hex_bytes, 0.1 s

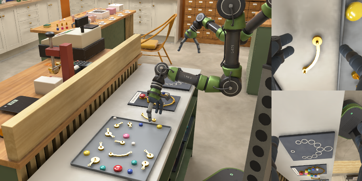R 391 615 2105, -8 97 -25, 95 0 -32, 126, tips 0 -75 146, 12 74 147, -12 74 147. L 97 750 1368, 0 100 0, -51 0 -86, 77, tips 0 47 145, 12 -47 146, -12 -46 146. Base. Camera 1608, 0 41 91, 100 0 0

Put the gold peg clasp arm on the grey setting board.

8008008008008008000008008008008008008008008008007FE8037FC80A80F8328ED8007D27BB8008357BB80083B7AD800800800
